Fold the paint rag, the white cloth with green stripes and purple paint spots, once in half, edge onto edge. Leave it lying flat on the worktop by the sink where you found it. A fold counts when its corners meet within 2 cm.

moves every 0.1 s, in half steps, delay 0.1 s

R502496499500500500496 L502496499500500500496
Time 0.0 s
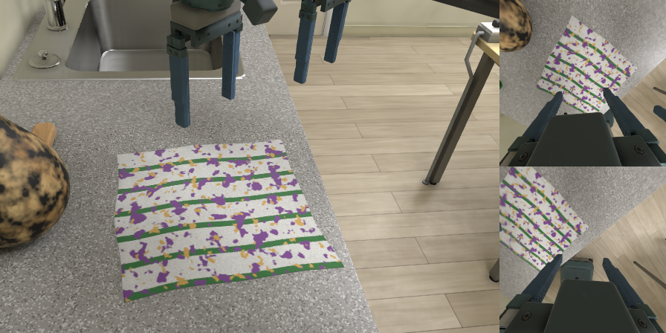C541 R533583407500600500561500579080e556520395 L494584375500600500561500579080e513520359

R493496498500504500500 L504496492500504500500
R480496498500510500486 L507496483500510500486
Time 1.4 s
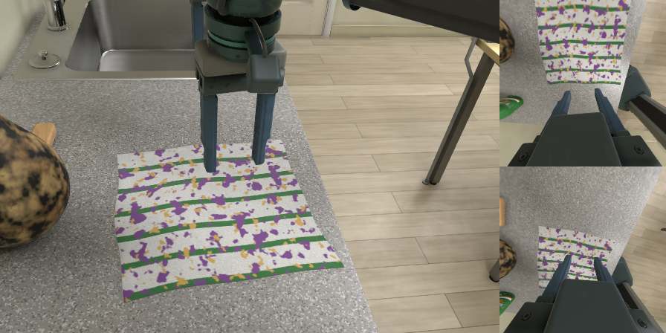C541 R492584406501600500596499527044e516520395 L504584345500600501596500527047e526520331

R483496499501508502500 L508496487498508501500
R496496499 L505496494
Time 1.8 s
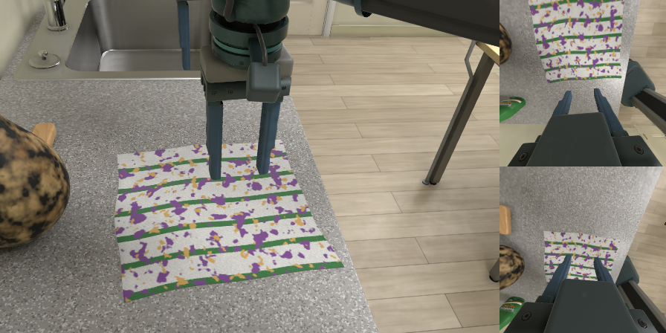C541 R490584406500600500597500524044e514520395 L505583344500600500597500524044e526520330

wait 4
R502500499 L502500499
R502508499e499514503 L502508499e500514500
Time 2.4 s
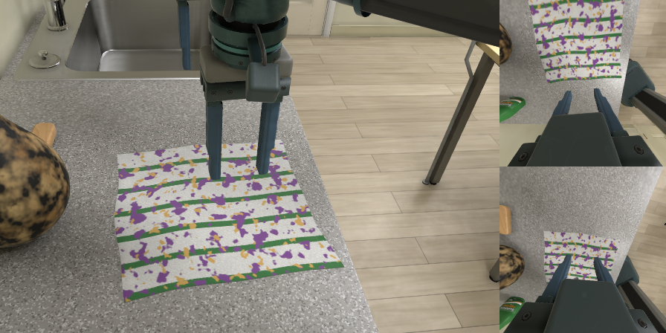C541 R490584406500600500597500524044e514521395 L505584344500600500597500524044e526521330

R502520499e499526503 L502522499e500526500
R502534499e499536503 L502534499e500536500
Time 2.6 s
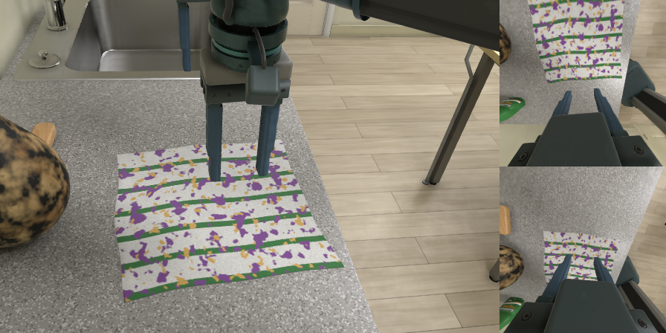C541 R490585406500600500597500524044e514523395 L505585344500600500597500524044e526523330

R502544499e499542503 L504546499e500542500
R502552499e499544503 L504552499e500544500
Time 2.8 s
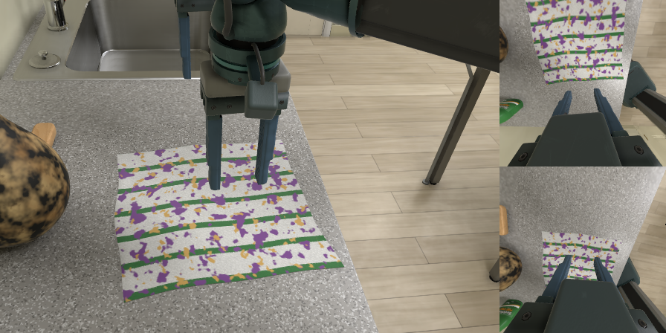C541 R490589406500600500597500524044e514526395 L505589344500600500597500524044e526526330

R502552499e499542503 L502552499e498542501
R502552499e499542503 L503554501e498542501
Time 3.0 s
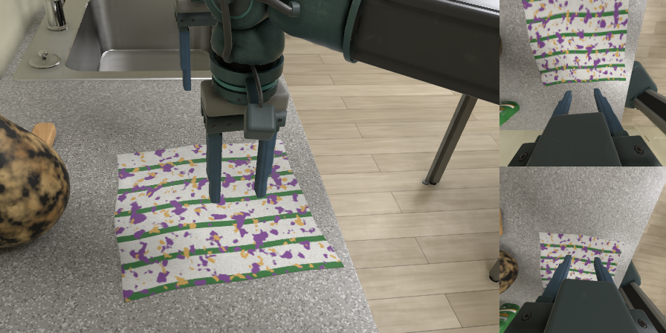C541 R490594406500600500597500524044e514531395 L505594343500600500597500524044e526531330

R502552499e499542503 L503552501e498542501
R502552499e499542503 L502552499e498542501
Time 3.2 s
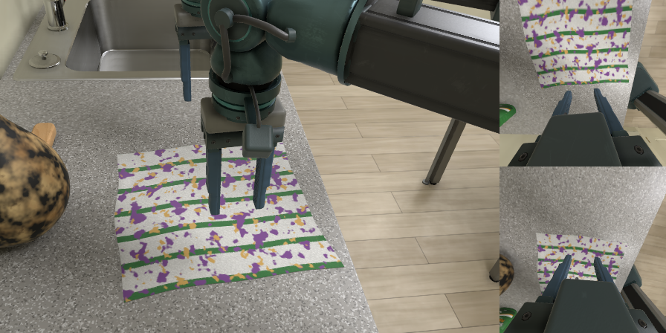C541 R490600406500600500597500524044e514538395 L505600344500600500597500524044e526538330

R504550499e499542503 L502552499e498542501
R502550499e499542503 L502552499e498542501
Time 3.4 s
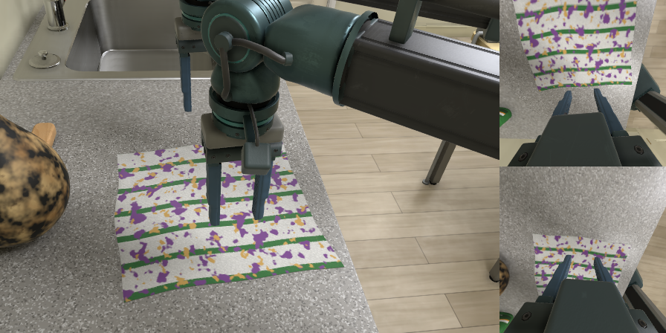C541 R490605406500600500597500524044e514543395 L505605344500600500597500524044e526543330

R502550499e499542503 L502550499e500542500
R502550499e499542503 L502550499e500542500
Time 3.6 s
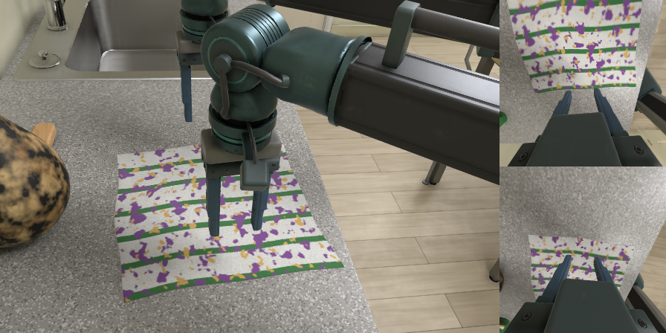C541 R490610406500600500597500524044e514548395 L505610344500600500597500524044e526548330

R502552499e499542503 L502552499e500542500
R502548499e499542503 L502550499e500542500
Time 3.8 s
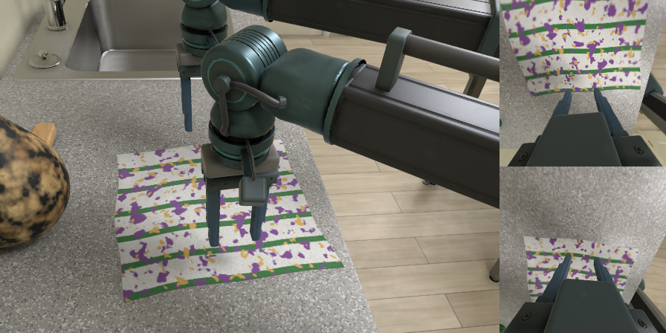C541 R490615406500600500597500524044e514553395 L505615344500600500597500524044e526553330

R502540499e499542503 L502542499e500542500
R502526499e499530503 L502526499e500530500
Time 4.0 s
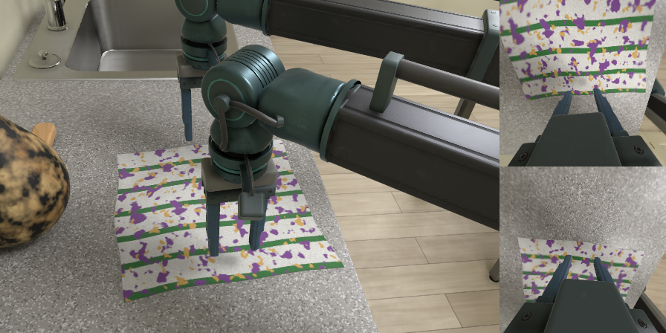C541 R490620406500600500597500524044e514558395 L505620344500600500597500524044e526558330

L502508499
hold
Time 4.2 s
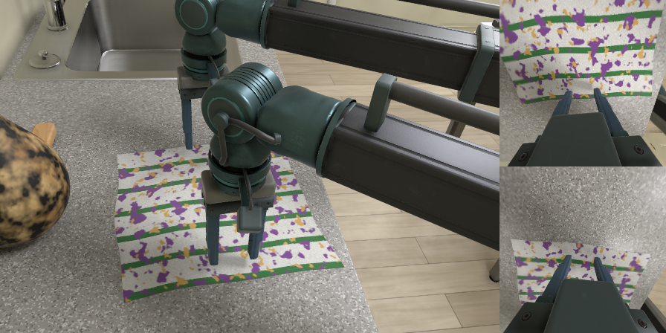C541 R490623406500600500597500524044e514560395 L505623344500600500597500524044e526560330

hold
hold
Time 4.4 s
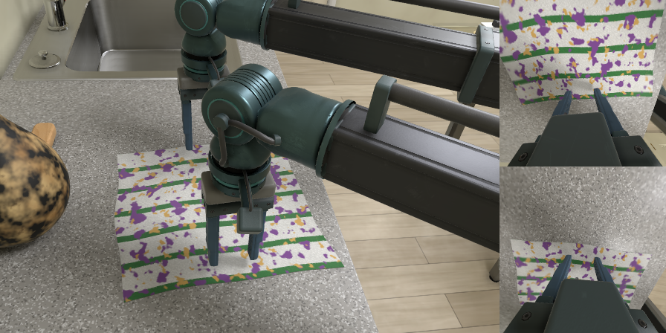C541 R490623406500600500597500524044e514560395 L505623343500600500597500524044e526560330

hold
R503502501 L502502499
R503512501e499518504 L502514499e500518500
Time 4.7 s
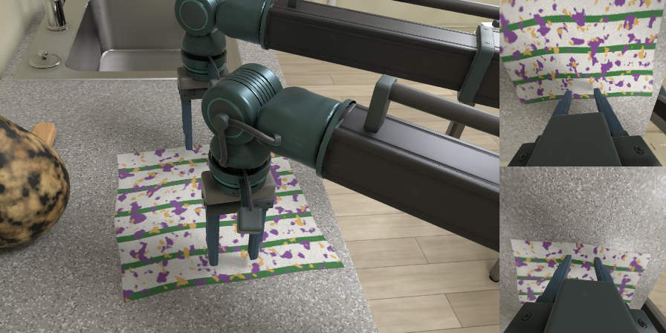C541 R490623406500600500597500524044e514560395 L505623343500600500597500524044e526560330

R502524499e499528503 L502524499e500528500
R502524499e499528503 L502524499e500528500
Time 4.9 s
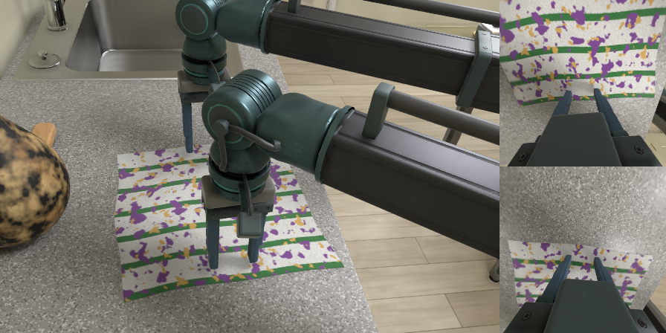C541 R490626406500600500597500524044e514563395 L505626343500600500597500524044e526563330

R502512499e499518503 L502514499e500518500
R502496499 L502496499
